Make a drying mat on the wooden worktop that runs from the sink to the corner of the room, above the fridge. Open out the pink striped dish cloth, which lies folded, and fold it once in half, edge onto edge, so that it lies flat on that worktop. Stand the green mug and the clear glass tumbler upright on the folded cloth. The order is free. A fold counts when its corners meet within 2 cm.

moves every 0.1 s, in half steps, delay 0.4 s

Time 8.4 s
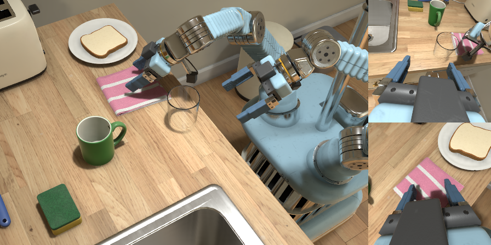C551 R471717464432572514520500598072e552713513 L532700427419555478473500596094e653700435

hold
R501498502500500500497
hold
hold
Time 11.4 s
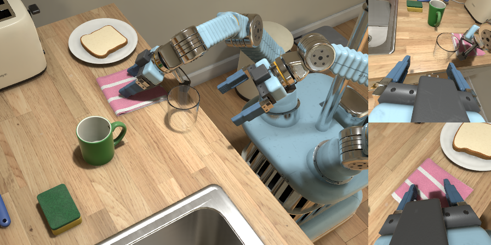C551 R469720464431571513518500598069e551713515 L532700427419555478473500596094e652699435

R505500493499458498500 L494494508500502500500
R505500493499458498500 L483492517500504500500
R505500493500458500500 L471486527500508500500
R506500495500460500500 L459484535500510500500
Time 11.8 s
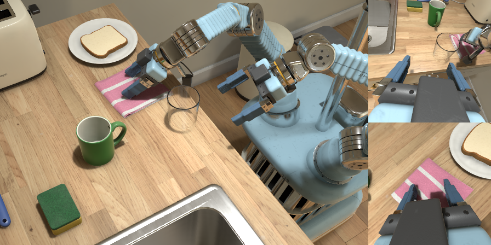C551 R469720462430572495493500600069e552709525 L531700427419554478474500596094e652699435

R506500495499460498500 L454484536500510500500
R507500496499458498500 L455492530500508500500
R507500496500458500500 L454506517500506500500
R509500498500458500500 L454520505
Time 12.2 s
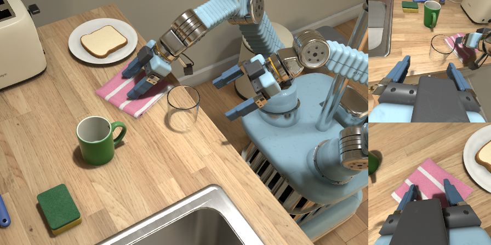C551 R470720461434572478469500595069e553706534 L526698432418555482478500598094e646699435

R509500498499458498500 L452530496
R510500499499458498500 L451532491
R511500501500460500500 L448534491
R513500503500460500500 L450534490
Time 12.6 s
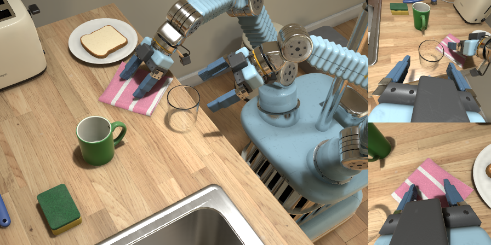C551 R471720460442572461444500583069e552706541 L517699436418555485482500598094e637699436

R513500503500458500500 L457526492
R513500503500458500500 L468518493500500503472
R514500504502458499500 L485508497
R515500506500458497500 L496502498
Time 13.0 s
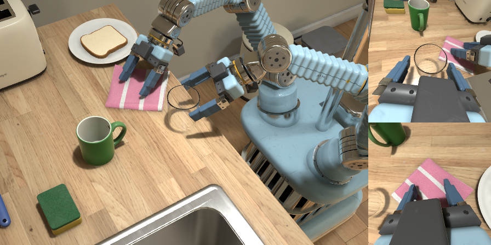C551 R473720460455571446423500564069e551707546 L506707434418555485482500598094e630700436

R514500507499458498500
R515500508500460500500
R514500507500466500500
R511498504500474500500
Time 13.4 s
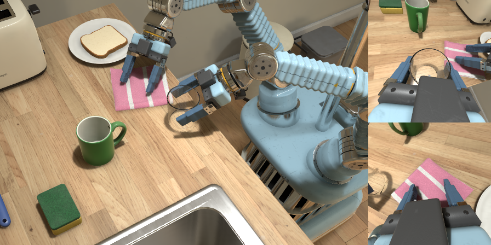C551 R476720461475571435407501537069e547709548 L502709433417554485482500598082e626701436

R507488502502484499500
R504476502
R503468500
R503466500
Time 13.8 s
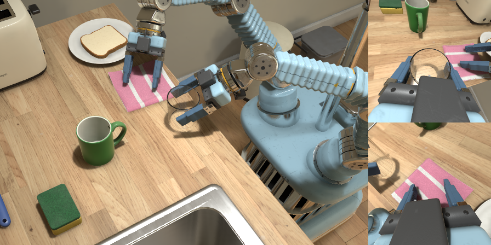C551 R478720462487571431402500518069e542712548 L502709433417554485482500598082e626701436

R502476499
hold
hold
hold
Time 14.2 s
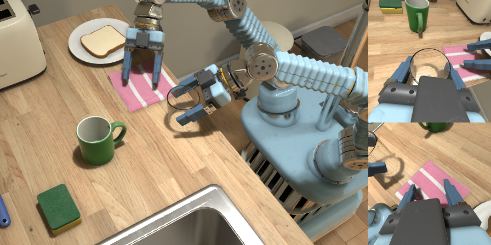C551 R478715462490572431401501515069e540714543 L502709433417554485482500598082e626701436

hold
hold
hold
R503496497
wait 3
L505492496
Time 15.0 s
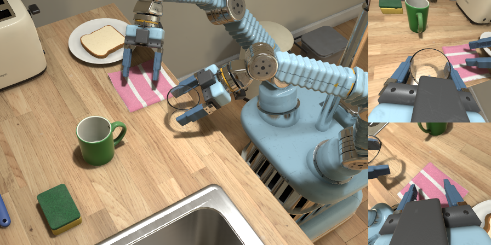C551 R478714462490572431401501515069e540714542 L502709433417554485482500598082e627701436

L509482489
L522472474502496499500
L535468455500492500500
L550474432500484500500
R503496500498500501503 L560484416500478500500
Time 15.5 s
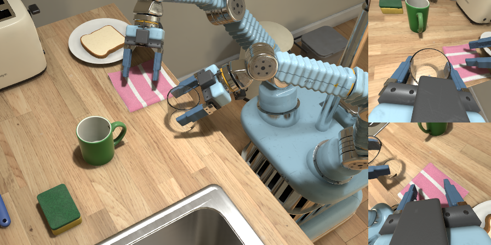C551 R478714462490572431401501515069e540714541 L502709432418555485482500598082e627701436

R503494497496504501500 L568492409500476500500
R504488492494508502506 L569494405500474500500
R504478483490512503500 L572496403500474500500
R504470476484518506505 L571496404500474500500
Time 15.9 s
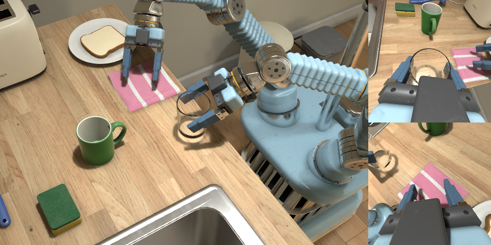C551 R478714462490572431401501515069e540714542 L510705420420555477473500596082e633700434

R504462471478522508500 L569496405500474500500
R504456465474526509504 L568496409500474500500
R502458459474528509500 L559502421499478498500
R499462452473530512504 L548510439499484498500
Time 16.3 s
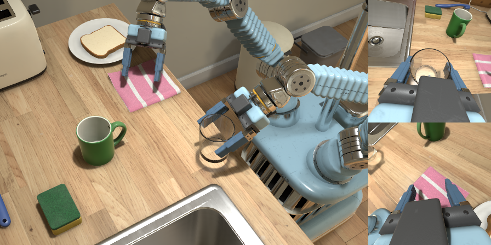C551 R478711459483566427403500523080e543711545 L524704400425555464456500590082e643700432

R493468445475530513500 L530516461500490500500
R491472437473528515500 L519518479
R488476429474528516500 L509516492
R486480428476528518505 L505512496
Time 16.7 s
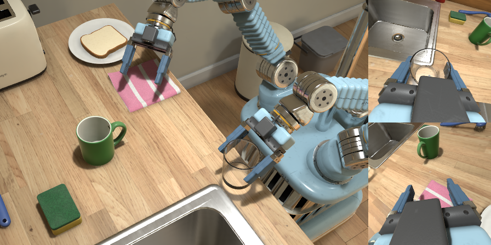C551 R478703451465552422409499541088e550707548 L535706384431555453444500583082e649700431

R485484426477528516500
R484486428479526515500 L503500500500500500512
R479490431482520513500
R474496438485516510500
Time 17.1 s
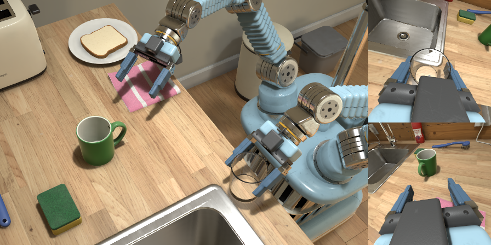C551 R475699437445534424419498558093e553706543 L538709381432555452442500581082e651700431

R469502450
R469504460495504504500 L501496504
R474504475 L506492508
R483502483 L513486513
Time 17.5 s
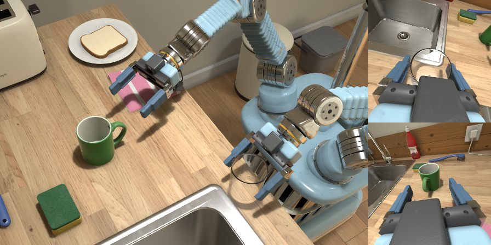C551 R471698423432521429428500569093e554707529 L538710381432555452442500581094e651700431

R492498494 L527474519
L536466527
L543460532
L544458534
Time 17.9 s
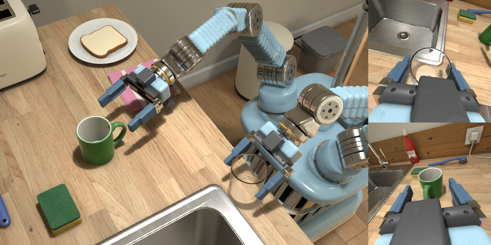C551 R466700417431518430429500570093e551711521 L539709382432555452442500581094e653700432

L543458532
L539462530
L532468525
L521478516
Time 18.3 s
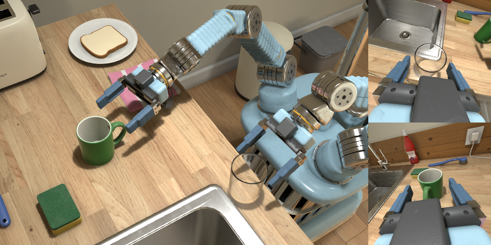C551 R465700417431518430429500570093e550711521 L547702387432555452442500581094e659701433

L512488508
hold
hold
hold
